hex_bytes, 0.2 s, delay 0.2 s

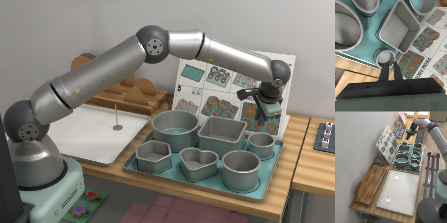R 268 752 1265, -8 91 41, -26 -41 87, 12. Base. Camera 1736, -2 49 87, 100 3 0

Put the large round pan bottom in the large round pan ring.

8FE95180D80C819633E35800800800
